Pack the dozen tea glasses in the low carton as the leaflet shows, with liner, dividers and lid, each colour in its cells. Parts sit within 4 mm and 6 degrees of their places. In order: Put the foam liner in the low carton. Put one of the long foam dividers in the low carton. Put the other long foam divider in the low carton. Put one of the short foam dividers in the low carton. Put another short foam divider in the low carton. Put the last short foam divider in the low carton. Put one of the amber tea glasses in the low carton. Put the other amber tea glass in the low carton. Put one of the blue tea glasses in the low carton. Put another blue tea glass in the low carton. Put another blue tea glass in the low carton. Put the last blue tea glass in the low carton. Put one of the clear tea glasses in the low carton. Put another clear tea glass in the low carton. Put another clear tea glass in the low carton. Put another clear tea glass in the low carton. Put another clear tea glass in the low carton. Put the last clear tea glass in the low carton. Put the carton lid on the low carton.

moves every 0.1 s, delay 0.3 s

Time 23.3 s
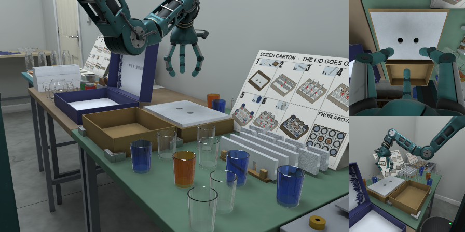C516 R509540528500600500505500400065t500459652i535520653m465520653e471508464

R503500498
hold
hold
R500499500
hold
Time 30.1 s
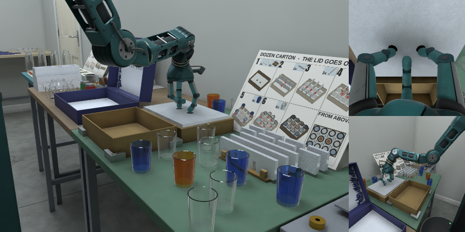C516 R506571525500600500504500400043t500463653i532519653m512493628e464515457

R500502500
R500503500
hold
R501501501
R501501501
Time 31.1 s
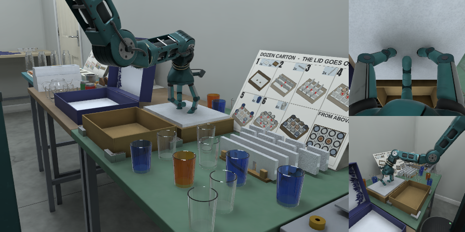C516 R506574525500600500504500400043t500463653i532519653m512493628e464515457

R501502500
hold
hold
R500500500
Rt500501500
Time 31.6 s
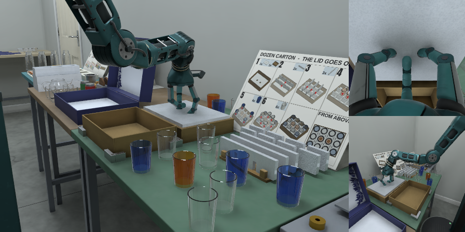C516 R506574525500600500504500400042t500463653i532518653m512493628e464515457

R500501500
R501501500
R502501500
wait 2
Rt500502500
Rt500508501i494496500
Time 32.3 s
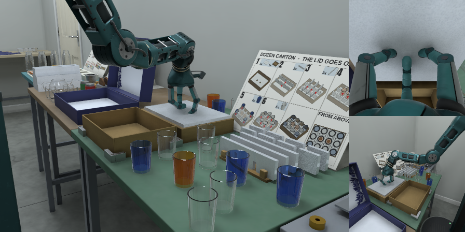C516 R507575525500600500504500400042t500464653i532518653m512493628e464515458

Rt500508501i496498502
Rt500509500
Rt500511498i498499501
Rt500513497
Rt500514496i497498500
Rt500514495
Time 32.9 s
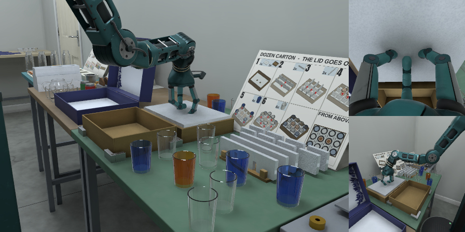C516 R507575525500600500504500400034t500472653i529517655m512493628e464515458

Rt500513495
Rt500508496
Rt500503498
Rt500497499
Rt500493501
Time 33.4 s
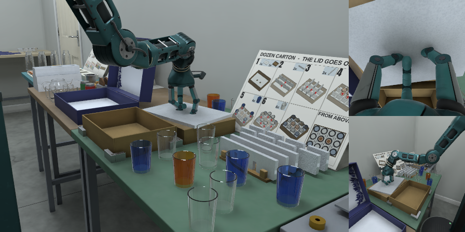C516 R507575525500600500504500400030t500484651i534520656m512493628e464515458

hold
R500498501t500499502
R500497500t500502502
R500495500t500506501
R500495500t500508499
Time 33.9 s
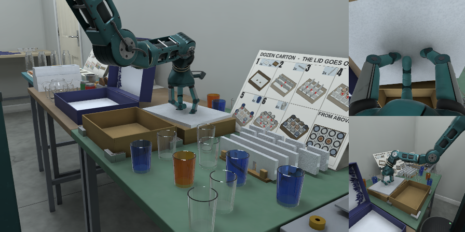C516 R507575525500600500504500400032t500476652i531518655m512493628e464515458

R500493500t500510496
R500492500t500507496
R500491500
R500490500
R500489500
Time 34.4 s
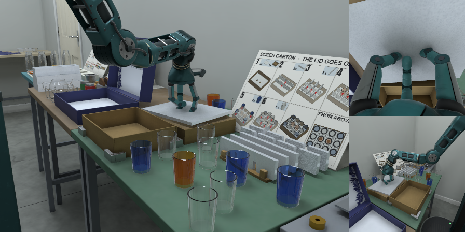C516 R507572525500600500504500400031t500481653i533519656m512493628e464515457

R500489500
R500489500
R500490500
R500493500
R501496500
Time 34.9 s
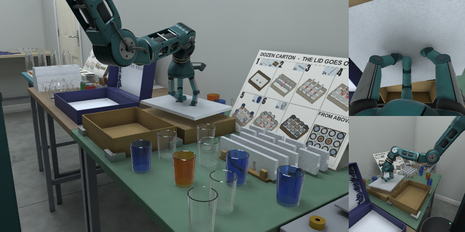C516 R507566525500600500504500400031t500482652i533519656m512493628e465515458

hold
hold
R499500500
hold
hold
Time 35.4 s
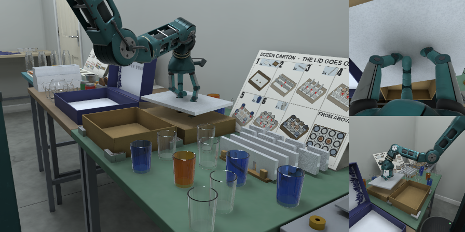C516 R507564525500600500504500400031t500482652i533519656m512493628e465514458

R495501497
R490502493500502500500
R484502489500503500500
R479502487499504500500
R476502486499504499500
R476503486500504499500
R476504486500505500500
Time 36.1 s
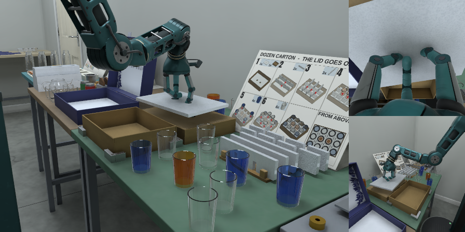C516 R500564521500600500500500400031t500482652i533519656m512493628e459518453

R476504486499505500500
R476504486499504500500
R477503486499504500500
R477502486499504500500
R478502486500504500500
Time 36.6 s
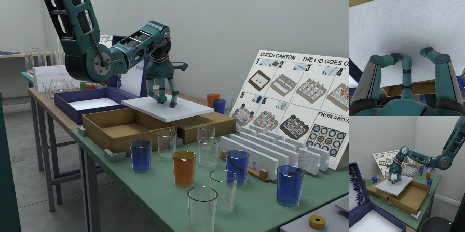C516 R487566513501600499492499400031t500482652i533519656m512493628e449523443

R480502488500504500500
R484502490499503500500
R489502493499502500500
R493502495
R496501498
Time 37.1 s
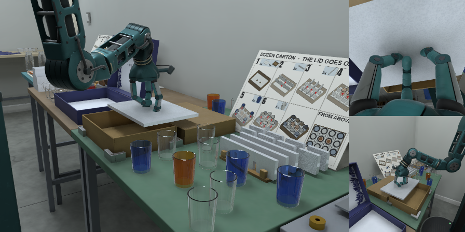C516 R476567507502600498485498401031t500482652i533519656m512493628e442526434

hold
hold
hold
R496500498
R491501495
R486502491
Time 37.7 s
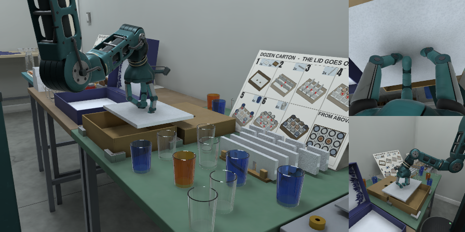C516 R474568505502600498484498401031t500482652i533519656m512493628e441526433

R483502489
R481502488500501500500
R481502487
R483502488
R486502491
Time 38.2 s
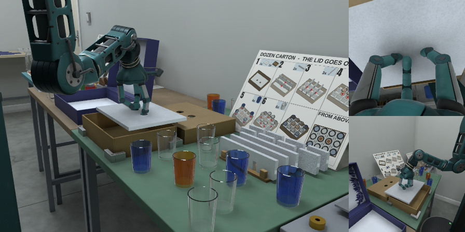C516 R466569501502600498484498401031t500482652i533519656m512493628e437526426

R490502494
R494501496
R497501498
R498502500
R499503500
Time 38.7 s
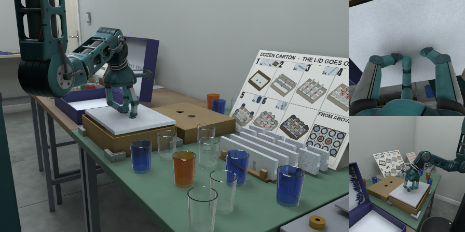C516 R460570496502600498483498401031t500482652i533519656m512493628e435526419

R500504500
R500504500
R500503500
R500503500
R500504499
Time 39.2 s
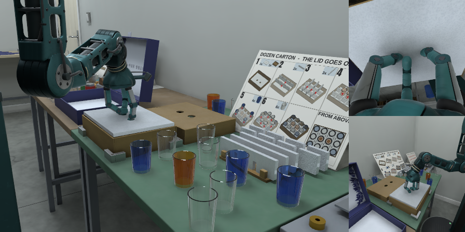C516 R459571496502600498483498401031t500482652i533519656m512493628e434526419

R500504499
R500503500
R500502500
R500502500
hold
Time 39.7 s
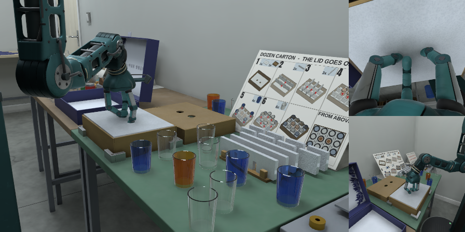C516 R459573496501600498483498401031t500482652i533519656m512493628e434526418

hold
hold
R500501500
R500504500
R500505500
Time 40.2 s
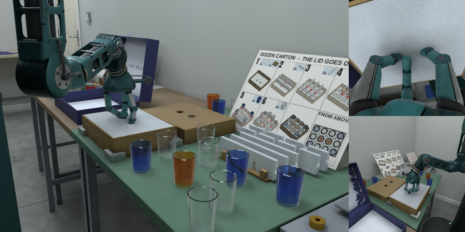C516 R459574496502600498483498401031t500482652i533519656m512493628e434526418

R500506500
R500506500
R500505500
R500505500
R500506500
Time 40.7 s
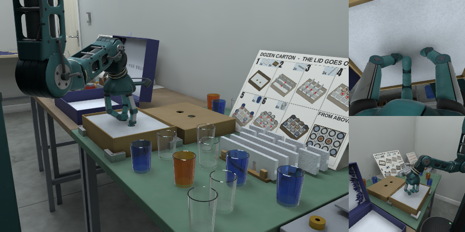C516 R459576496502600498483498401031t500482652i533519656m512493628e434526418

R500506500
R500506500
R500506500
R500506500
R500505500
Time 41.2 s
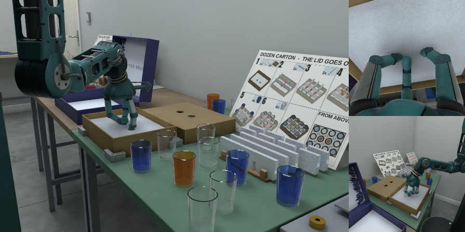C516 R459579496501600498483498401031t500482652i533519656m512493628e434526418

R500505500
R500505500
R500504500
R500503500
R500503500
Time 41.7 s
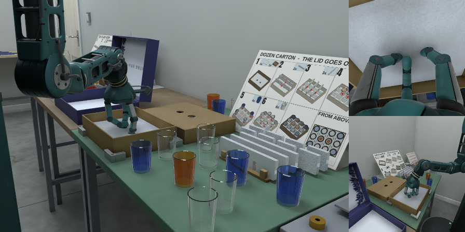C516 R459582496502600498483498401031t500482652i533519656m512493628e434526418

R500503500
R501503500
R501503500
R500500500
Rt500494501
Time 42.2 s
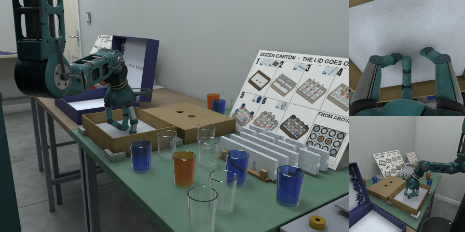C516 R459584496502600498483498401031t500482652i533519656m512493628e434526418

Rt500491502
Rt500491501
Rt500493501
Rt500496501
Rt500497501i499500500
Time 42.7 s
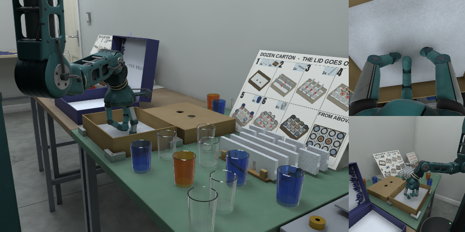C516 R459584496502600497483498401033t500477652i532518656m512493628e434526418

Rt500493500i508504500
Rt500491500
Rt500490500i508505500
Rt500492501i507504500
Rt500496502i501500500
Rt500500503i497498500
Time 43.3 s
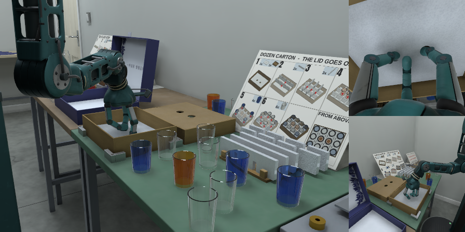C516 R459584496501600498484498401041t500471652i538522656m512493628e434526417

Rt500504503i493496500
Rt500504503i496498500
Rt500506501i499499500
Rt500505498
Rt500500498
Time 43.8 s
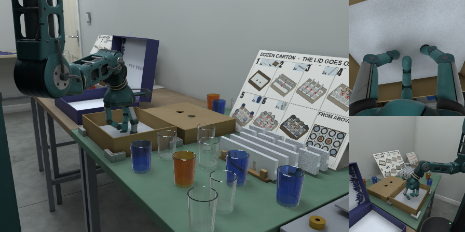C516 R459584496501600498484498401040t500473654i537521656m512493628e434526418

Rt500495498i498499500
Rt500496497i500500499
Rt500497497i505503500
Rt500496498i508505500
Rt500497500
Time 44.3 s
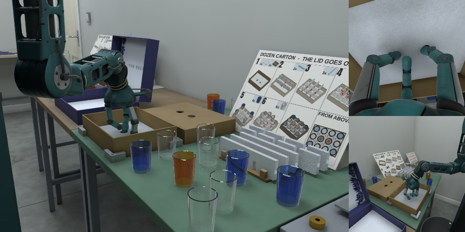C516 R459584496502600498483498401039t500474652i538522656m512493628e434526418

Rt500498503i501501500
Rt500503503i498499500
Rt500503503i496498500
Rt500504503i497499500
Rt500502501
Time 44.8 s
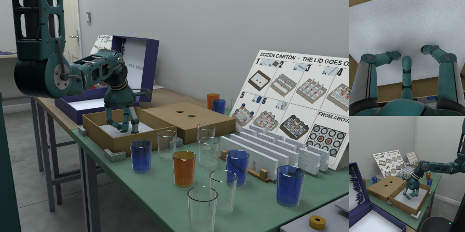C516 R459584496501600498483498401045t500473651i543525656m512493628e434526418

Rt500500499
Rt500496498
hold
Rt500498500
Rt500499500
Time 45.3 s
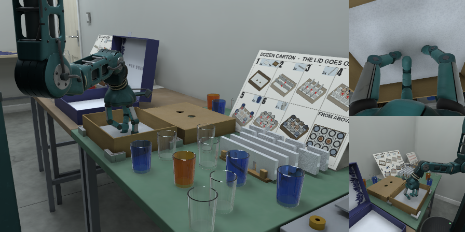C516 R459584496502600498483498401041t500475653i541524656m512493628e434526418

R499499501t500499501
R498499501t500498501
R498499501
R499498501t500499500
R499495500t500500499
R500492500i501500500
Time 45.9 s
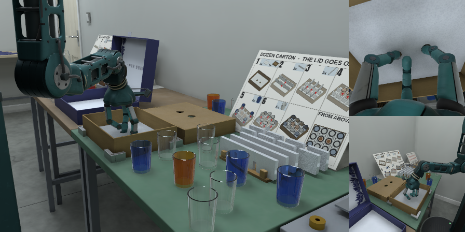C516 R459584496502600498483498401043t500473653i541524656m512493628e434526418

R500489500t500501500i502501498
R500485500i503502498
R500481500t500500501i503502498
R500477500i501501498
R500475500
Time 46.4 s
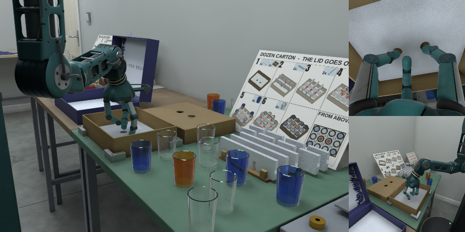C516 R459579496502600498483498401043t500473652i542524654m512493628e434526418

R500475499
R500476499
R500479500
R500485501
R500491500
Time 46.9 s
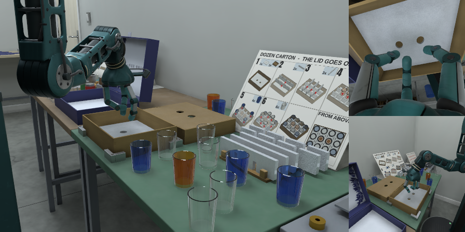C516 R458566496502600498483498401044t500473653i543525653m512493628e435526420

R500496500
hold
hold
R502500500t500502499m497502504
R510498498500499500500t500506500i495497500m469518524
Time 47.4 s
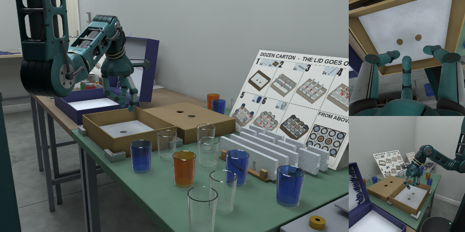C516 R458561496502600498483498401044t500473653i543525653m512493628e435526421

R520497495i490494500
R533495492500498500500i490494500m476514516
R543494490500498500500i489494500
R547493489500498500500i489494500
R547493489500497500500i489494500
R546493489500497500500i489494500
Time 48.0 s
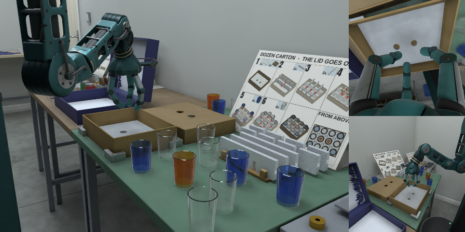C516 R469560494501600498485498401037t500479653i534520653m483510652e436526425

R546492489500498500500t500504498i497498498m504498498
R546492488500498499500t500500499i496497499m499500500
R546491488500498499500t500499500i497499500
R546491489500497500500
R545491490
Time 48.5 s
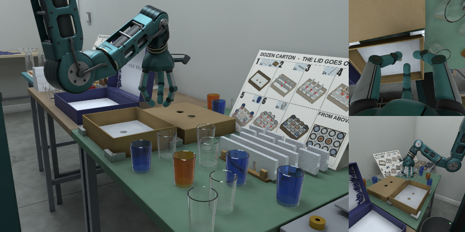C516 R495556487501600499490499401026t500481652i521512652m483510651e447525433

R544492490500498500500
R544492489500497500500
R545493488
R546493487500498500500
R547494487500497499500
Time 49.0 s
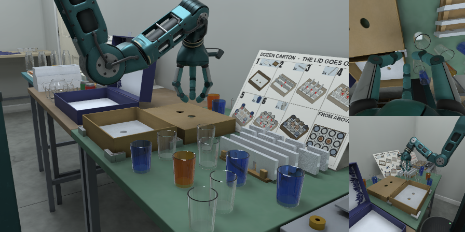C516 R519551481501600499494499400026t500479652i518511652m482511652e466520438

R547494488501497499500
R546493489501498500500
R545492489500498500500
R546492489500498499500
R546492489500498499500
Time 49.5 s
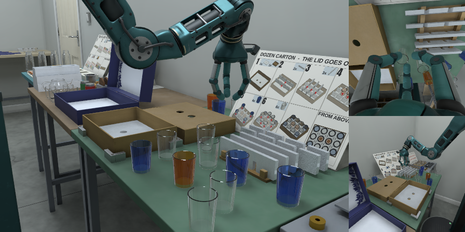C516 R544548475500600500499500400026t500479652i518511652m482511652e486509439

R541493489500498500500
R533495491500498500500
R524497493
R516498496500499499500
R508499498
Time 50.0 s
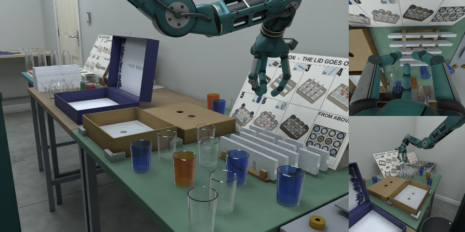C516 R568544469500600500503500400026t500479652i518511652m482511652e505490438

hold
hold
R499500500
hold
hold
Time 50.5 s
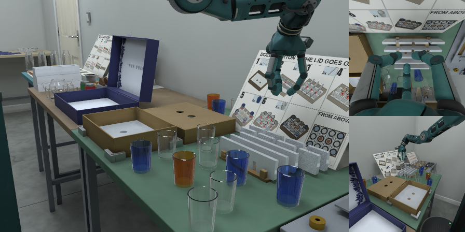C516 R574543467500600500505500400026t500479652i518511652m482511652e509484438

hold
R500504500e500504500
R500511500e500511500
R500519500e500518500
R500524500e500521500
R500526500e500521500
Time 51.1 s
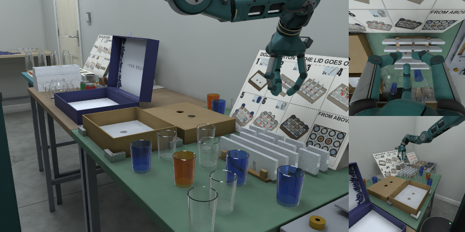C516 R574545467500600500505500400026t500479652i518511652m482511652e509486438

R500522500e500520500
R500519501e500519500
R500519500e500519500
R500519500e500520500
R500519500e500521500
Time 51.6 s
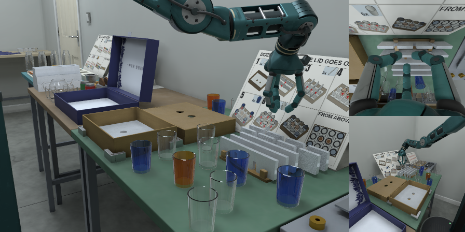C516 R574557467500600500505500400026t500479652i518511652m482511652e509497438

R500520500e500521500
R500518500e500521500
R500511500e500517500
R500503500
hold
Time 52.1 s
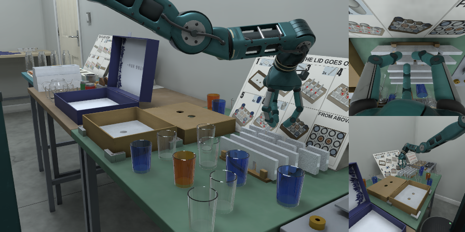C516 R574568467500600500505500400026t500479652i518511652m482511652e509508438

hold
hold
hold
R500501501t500501500
R500503503t500505498i494497498m505497498
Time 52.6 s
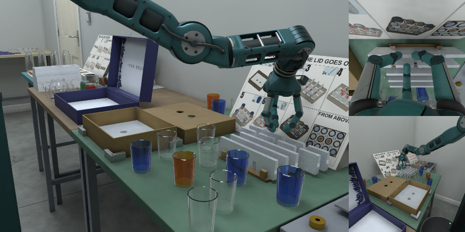C516 R574569467500600500505500400026t500479652i518511652m482511652e509510438

R500503504t500502500i499499500m501500500
R500503503t500503499i496498499m503498499
R500504501t500508497i491495495m509495496
R500504500t500499500i500500501m499500500
R501504500t500497502i503502502m498501502
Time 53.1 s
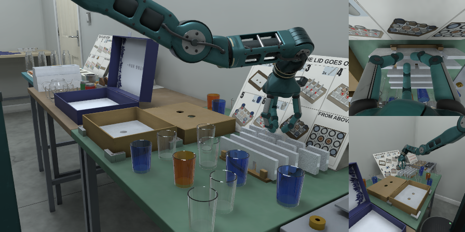C516 R574570468500600500505500400020t500482652i516509652m484509651e510509439

R501503500
R500503500
R500503500
R500503500
R500503500
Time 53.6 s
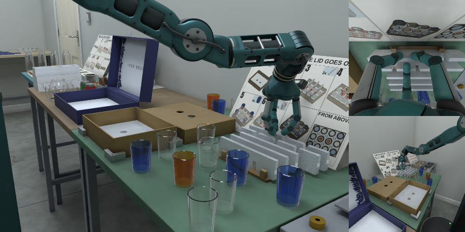C516 R574572468500600500505500400021t500481653i516509652m484509652e510509439

R499504500
R499503500
R500502500
R500502500
R500502500
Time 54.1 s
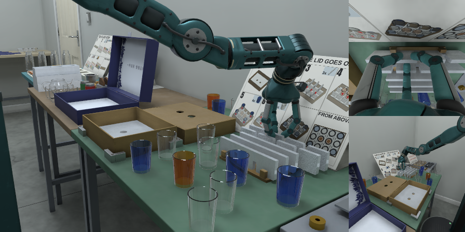C516 R574574468500600500505500400021t500481653i516509652m484509652e510509439

R500503500
R500502500
hold
hold
Rt500505500i496498500m504498500
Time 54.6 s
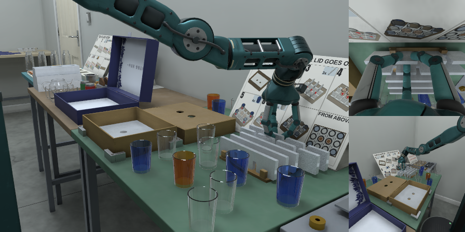C516 R574575468500600500504500400021t500481653i516509652m484509652e510508439

Rt500505498i495497498m504497498
Rt500510495i488493494m511493494
Rt500514492i483490489m518490489
R500501500t500512494m517490490
Rt500510495i486492491m518490489
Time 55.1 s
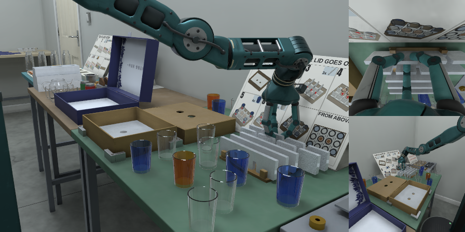C516 R574575468500600500505500400013t500486651i512507651m486508652e510508439

Rt500510495i486492491m519489488
hold
hold
R500500500
R500499500
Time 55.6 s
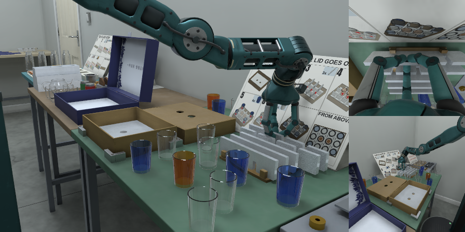C516 R574575468500600500505500400007t500491649i508505649m486508652e510508439

R500498500t500506497i490494494m517490491
R500496500t500503498i493496496m514492493
R500494500
R501493500
R501495500
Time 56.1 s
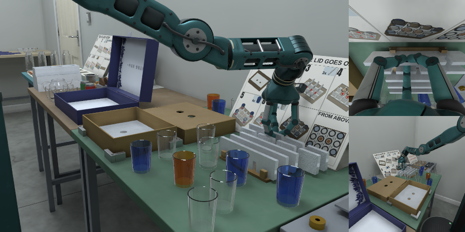C516 R574574468500600500505500400007t500491649i508504649m485508652e510509439

R501496500
hold
hold
hold
R500497501
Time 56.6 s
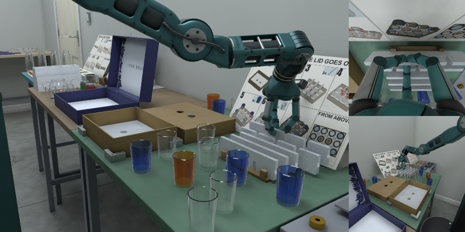C516 R574572468500600500505500400007t500491649i508505649m485508652e510509439

R500491501e501491500
R500484500e501481500
R500477500e501477499
R499473500e500479499
R499473500e500479500
